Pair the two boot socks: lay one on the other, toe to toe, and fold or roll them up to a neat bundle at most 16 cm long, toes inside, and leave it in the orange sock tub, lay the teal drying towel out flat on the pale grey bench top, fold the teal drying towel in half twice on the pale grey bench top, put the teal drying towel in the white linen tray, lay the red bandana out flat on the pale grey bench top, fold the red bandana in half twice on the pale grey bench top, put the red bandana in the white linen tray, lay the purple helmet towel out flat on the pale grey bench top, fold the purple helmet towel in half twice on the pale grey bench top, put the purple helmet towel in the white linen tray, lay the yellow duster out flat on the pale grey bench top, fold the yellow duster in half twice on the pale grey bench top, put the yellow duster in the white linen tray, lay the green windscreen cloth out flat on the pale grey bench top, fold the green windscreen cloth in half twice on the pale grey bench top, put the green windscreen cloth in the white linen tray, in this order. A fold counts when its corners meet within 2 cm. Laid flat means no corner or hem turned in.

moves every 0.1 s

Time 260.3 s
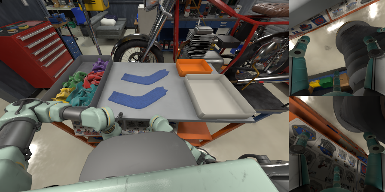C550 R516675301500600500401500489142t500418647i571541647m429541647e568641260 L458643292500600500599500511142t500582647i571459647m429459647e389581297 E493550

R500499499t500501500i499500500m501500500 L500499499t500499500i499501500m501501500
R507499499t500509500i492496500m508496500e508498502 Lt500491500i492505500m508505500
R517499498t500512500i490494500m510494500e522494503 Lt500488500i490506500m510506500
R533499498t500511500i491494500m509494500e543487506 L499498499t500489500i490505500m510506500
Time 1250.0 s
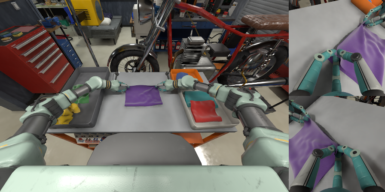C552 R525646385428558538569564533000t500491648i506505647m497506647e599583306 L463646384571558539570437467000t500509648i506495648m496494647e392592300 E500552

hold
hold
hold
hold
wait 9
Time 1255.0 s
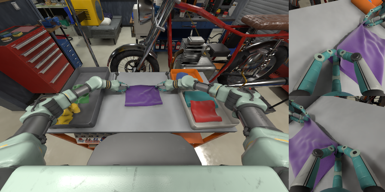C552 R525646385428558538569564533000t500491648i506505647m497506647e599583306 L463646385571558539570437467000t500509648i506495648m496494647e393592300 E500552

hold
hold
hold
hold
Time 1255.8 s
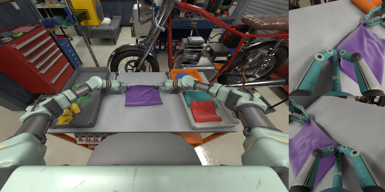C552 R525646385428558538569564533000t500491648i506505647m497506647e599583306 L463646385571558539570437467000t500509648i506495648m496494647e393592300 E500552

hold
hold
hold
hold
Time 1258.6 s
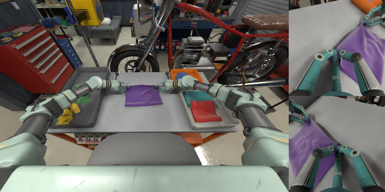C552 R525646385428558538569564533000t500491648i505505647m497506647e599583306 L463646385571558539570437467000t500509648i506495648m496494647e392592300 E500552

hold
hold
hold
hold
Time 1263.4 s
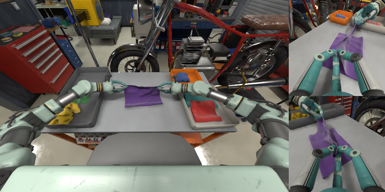C552 R525628366416539538554554565000t500491649i505505647m497506647e616587290 L463628369584539538554447435000t500509648i506495648m496494647e380595285 E500552

R500527522484511495500 L500529524484489505500
R500525524484512494500 L500527524484488505500
R500521522486510495500 L499522521486490505500
R499514518489508496500 L500515516489492504500
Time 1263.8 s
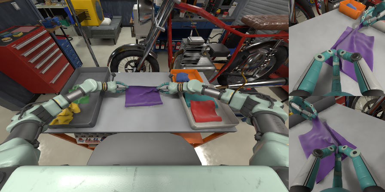C552 R525637374423550540564561548000t500491648i505505647m497506647e610583298 L463638377577550540564440452000t500509648i506495648m496494647e385593292 E500552

R499508510494505497500 L499508509
Li479513485
L500500500499499501500
hold
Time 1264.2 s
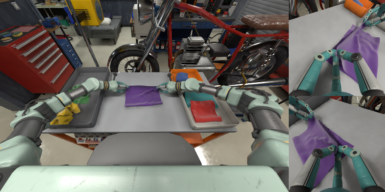C552 R525640377426554540567561542000t500491648i505505647m497506647e607581301 L463641379574554540567439458000t500509648i506495648m496494647e387592295 E500552

hold
hold
R501501503497500499500 L500501502499499500500
R501504506495500499500 L500504505497498500500
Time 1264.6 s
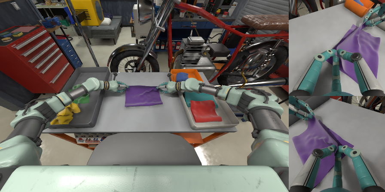C552 R525640377426554540567561542000t500491648i505505647m497506647e607580301 L463641380574554540567439458000t500509648i506495648m496494647e387592295 E500552

R501506508493500498500 L500507508496498501500
R500508509493500498500 L500508509495498501500
R499508509493500497500 L500508509495498501500
R499508508493500497500 L499507508496497501500
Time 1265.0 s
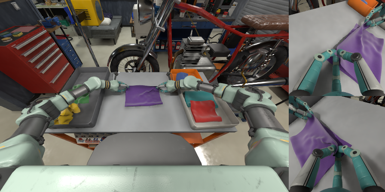C552 R526643380427559535568563537000t500491648i506505647m497506647e603581304 L463644383573557539569437463000t500509648i506495648m496494647e390592298 E500552

R499504505 L500505505497498501500
R500502502497500499500
hold
hold
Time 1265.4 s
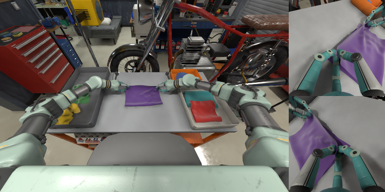C552 R525645382428561532569564534000t500491648i506505647m497506647e600580306 L463646384571558539570437466000t500509648i506495648m496494647e392592299 E500552

R500498498 L500498499
hold
hold
hold
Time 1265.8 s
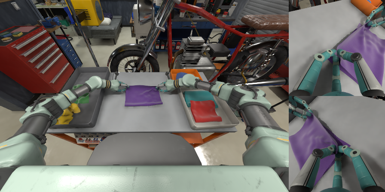C552 R525645382428561532569564534000t500491648i506505647m497506647e600580306 L463646385571558539570437466000t500509648i506495648m496494647e392592299 E500552

hold
hold
hold
hold
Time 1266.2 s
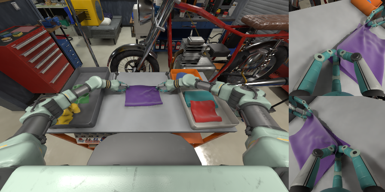C552 R525645382428561532569564534000t500491648i506505647m497506647e600580306 L463646385571558539570437466000t500509648i506495648m496494647e392592299 E500552

hold
hold
hold
hold
hold
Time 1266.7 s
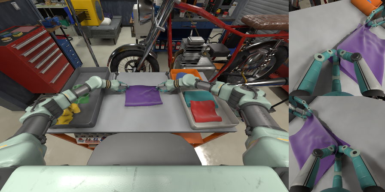C552 R525645382428561532569564534000t500491648i506505647m497506647e600580306 L463646385571558539570437466000t500509648i506495648m496494647e392592299 E500552

hold
hold
hold
hold
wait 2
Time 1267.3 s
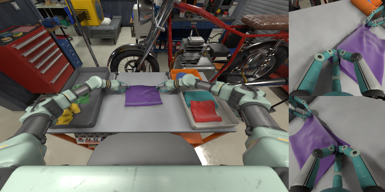C552 R525645382428561532569564534000t500491648i506505647m497506647e600580306 L463646385571558539570437466000t500509648i506495648m496494647e392592299 E500552

hold
hold
hold
hold
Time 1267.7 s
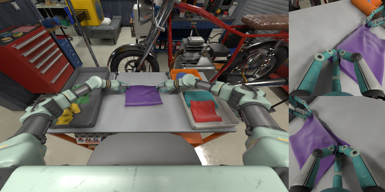C552 R525645382428561532569564534000t500491648i506505647m497506647e600580306 L463646385571558539570437466000t500509648i506495648m496494647e392592299 E500552

hold
hold
hold
hold
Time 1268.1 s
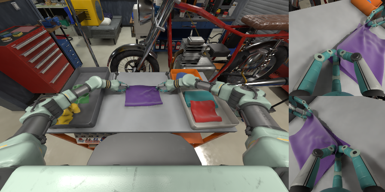C552 R525645382428561532569564534000t500491648i506505647m497506647e600580306 L463646385571558539570437466000t500509648i506495648m496494647e392592299 E500552

hold
hold
hold
hold
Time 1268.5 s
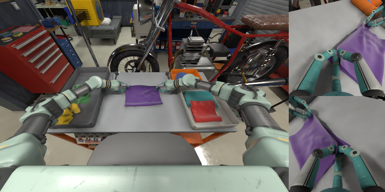C552 R525645382428561532569564534000t500491648i506505647m497506647e600580306 L463646385571558539570437466000t500509648i506495648m496494647e392592299 E500552

hold
hold
hold
hold
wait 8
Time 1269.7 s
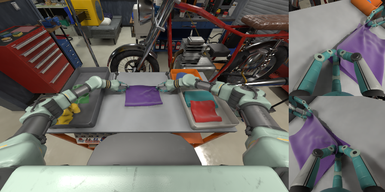C552 R525645382428561532569564534000t500491649i506505647m497506647e600580306 L463646385571558539570437466000t500509648i506495648m496494647e392592299 E500552

hold
hold
hold
hold
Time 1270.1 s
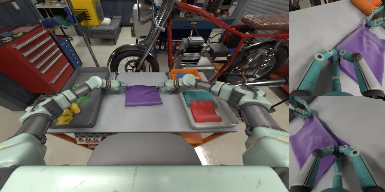C552 R525645382428561532569564534000t500491649i506505647m497506647e600580306 L463646385571558539570437466000t500509648i506495648m496494647e392592299 E500552

hold
hold
hold
hold
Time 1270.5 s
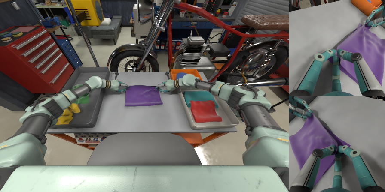C552 R525645382428561532569564534000t500491649i506505647m497506647e600580306 L463646385571558539570437466000t500509648i506495648m496494647e392592299 E500552

hold
hold
hold
hold
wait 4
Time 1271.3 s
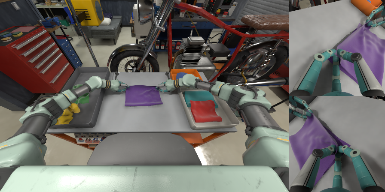C552 R525645382428561532569564534000t500491649i506505647m497506647e600580306 L463646385571558539570437466000t500509648i506495648m496494647e392592299 E500552

hold
hold
hold
hold
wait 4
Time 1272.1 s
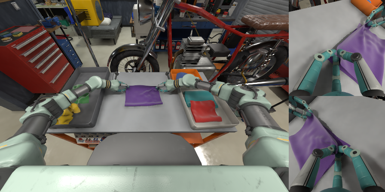C552 R525645382428561532569564534000t500491649i506505647m497506647e600580306 L463646385571558539570437466000t500509648i506495648m496494647e392592299 E500552

hold
hold
hold
hold
hold
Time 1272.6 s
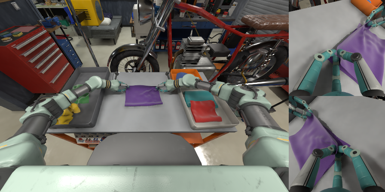C552 R525645382428561532569564534000t500491649i506505647m497506647e600580306 L463646385571558539570437466000t500509648i506495648m496494647e392592299 E500552

hold
hold
hold
hold
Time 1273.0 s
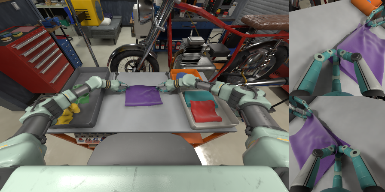C552 R525645382428561532569564534000t500491649i506505647m497506647e600580306 L463646385571558539570437466000t500509648i506495648m496494647e392592299 E500552

hold
R500499502 L500499498
R500499506501501500500 L499499498
R500500509502502501500 L498499498
R500500510 L498499498
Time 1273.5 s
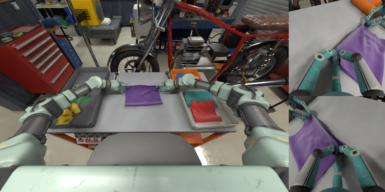C552 R525645384428561533570563534000t500491649i506505647m497506647e599581307 L462646384571558539570437466000t500509648i506495648m496494647e392592299 E500552

R500500507502502501500
hold
hold
hold
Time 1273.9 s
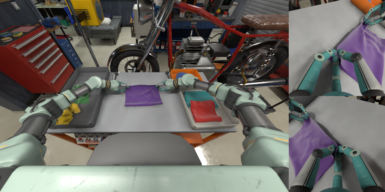C552 R525645386428560535570563534000t500491649i506505647m497506647e598582307 L462646384571558539570437466000t500509648i506495648m496494647e392592299 E500552

hold
hold
Lt500491495
Lt500505499
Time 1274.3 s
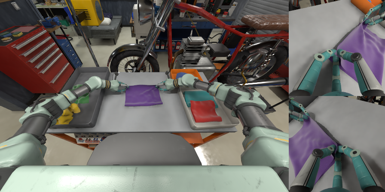C552 R525645386428560535570563534000t500491649i506505647m497506647e598582307 L462646384571558539570437466000t500509648i506496648m496494647e392592299 E500552

hold
Lt500505499
Lt500505499
R500498498 Lt500505499
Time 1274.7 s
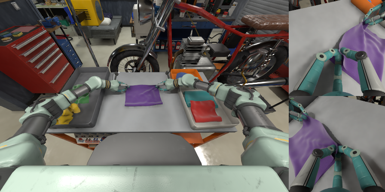C552 R526645386428560535570563534000t500491649i506505647m497506647e598582307 L462646384571558539570437466004t500520648i504504645m497504644e392592299 E500552

Lt500505498
Lt500505499
Lt500506499
Lt500508500
